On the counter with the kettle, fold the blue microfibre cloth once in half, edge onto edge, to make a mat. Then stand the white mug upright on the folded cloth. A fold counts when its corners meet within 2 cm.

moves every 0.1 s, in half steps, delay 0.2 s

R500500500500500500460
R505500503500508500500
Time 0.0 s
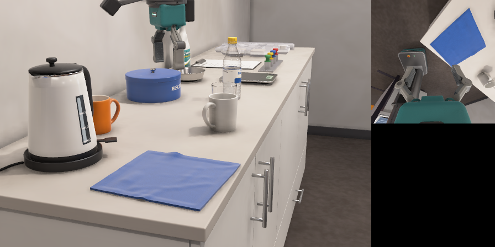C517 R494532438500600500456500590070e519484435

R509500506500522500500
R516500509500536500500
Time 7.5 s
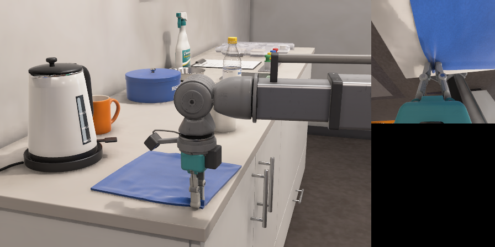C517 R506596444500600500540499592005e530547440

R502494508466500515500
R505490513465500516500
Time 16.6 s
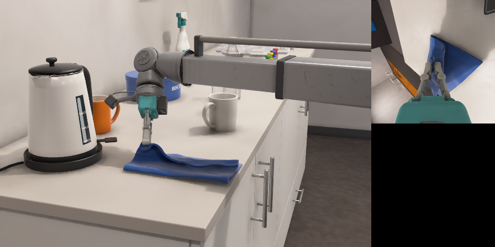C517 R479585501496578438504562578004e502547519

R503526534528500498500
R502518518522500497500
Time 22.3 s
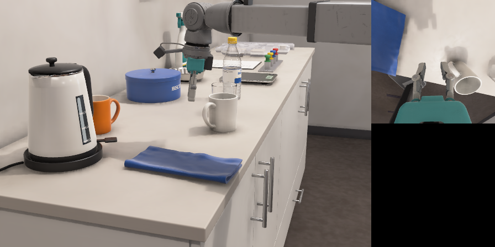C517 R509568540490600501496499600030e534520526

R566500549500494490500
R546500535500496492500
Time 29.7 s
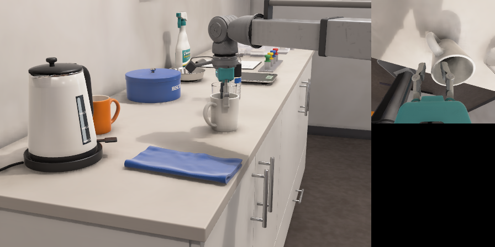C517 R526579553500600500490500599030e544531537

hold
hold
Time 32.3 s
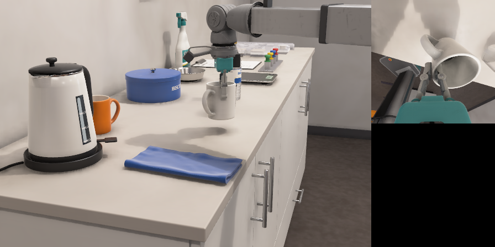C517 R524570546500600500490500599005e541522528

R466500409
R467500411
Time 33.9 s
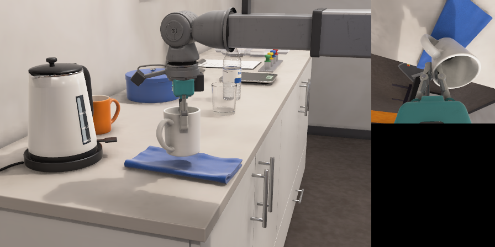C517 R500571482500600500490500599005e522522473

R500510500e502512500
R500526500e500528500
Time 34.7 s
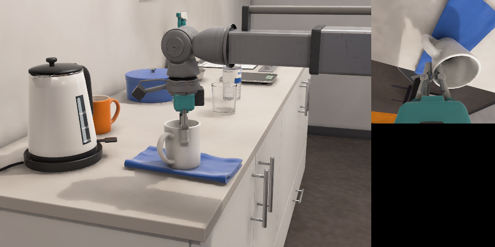C517 R500578482500600500490500599005e523529473

hold
R500502500500500500524
hold
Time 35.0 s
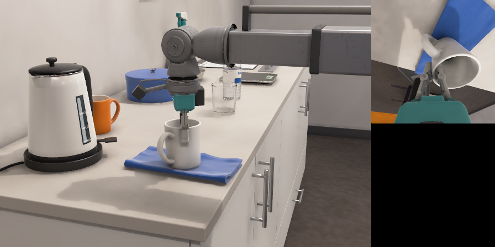C517 R500578482500600500490500599005e523529473

hold
hold
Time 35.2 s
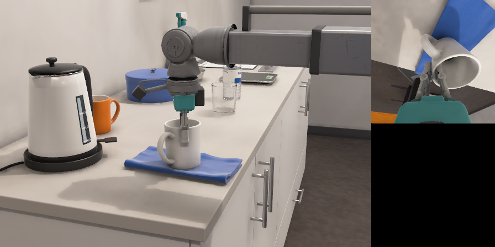C517 R500578482500600500490500599010e523529473

hold
hold
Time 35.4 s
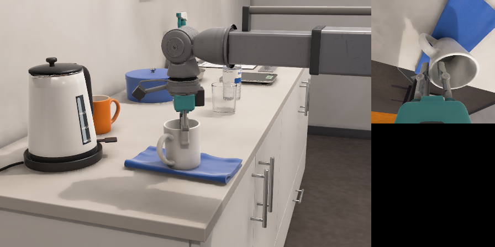C517 R500578482500600500490500599026e523529473

hold
hold
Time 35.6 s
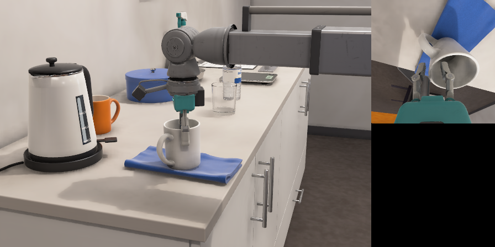C517 R500578482500600500490500599030e523529473

R500496500
R500484500e500484500
R500468500e500470500
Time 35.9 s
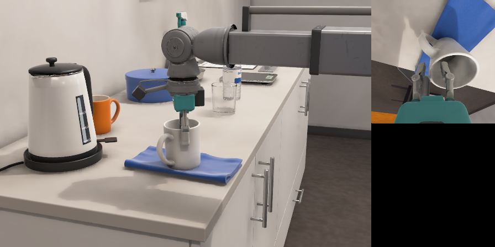C517 R500578482500600500490500599030e523529473

R500454500e500460500
R500444500e500456500
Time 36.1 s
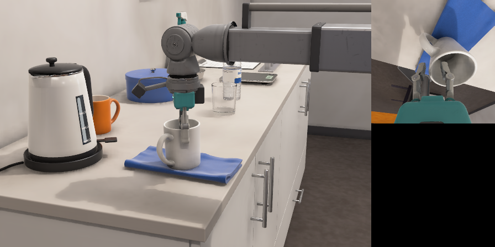C517 R500575482500600500490500599030e523526473

R500444500e500456500
R500444500e500456500
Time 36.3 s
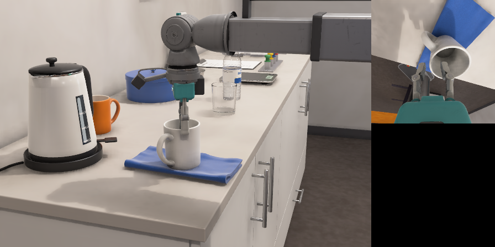C517 R500570482500600500490500599030e522521473

R500444500e500456500
R500444500e500458500
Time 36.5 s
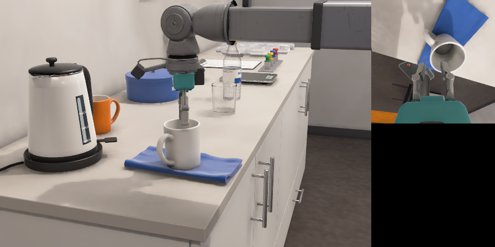C517 R500565482500600500490500599030e522516473

R500444500e500458500
R500452500e500458500
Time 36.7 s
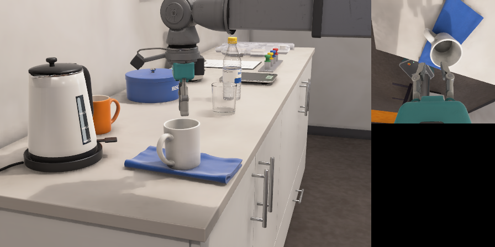C517 R500560482500600500490500599030e522511473

R500468500e500468500
hold
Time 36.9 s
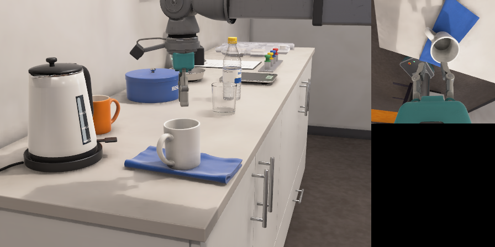C517 R500555482500600500490500599030e522506473

hold
hold
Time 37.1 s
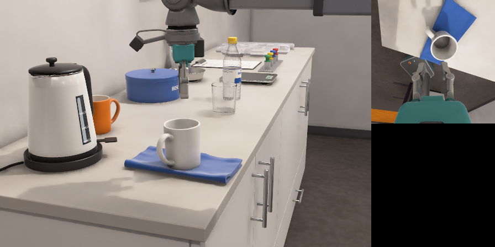C517 R500553482500600500490500599030e522504473

hold
hold
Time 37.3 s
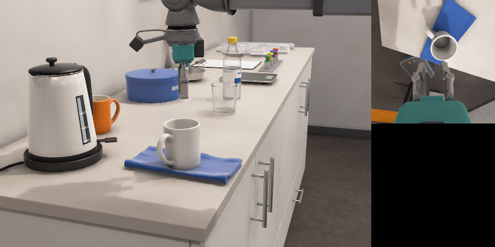C517 R500553482500600500490500599030e522504473

hold
hold
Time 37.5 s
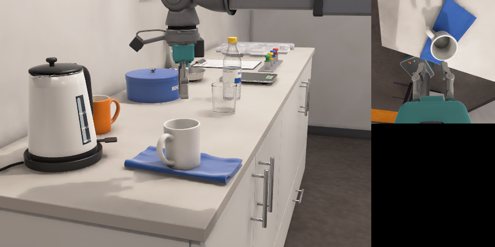C517 R500553482500600500490500599030e522504473

hold
hold
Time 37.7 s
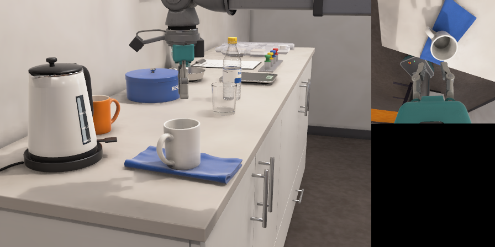C517 R500553482500600500490500599030e522504473

hold
hold
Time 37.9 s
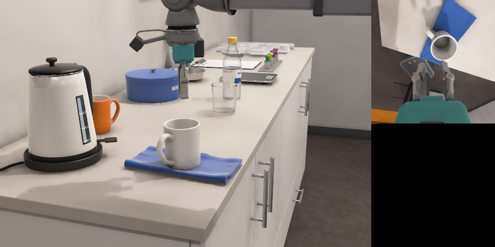C517 R500553482500600500490500599030e522504473

done
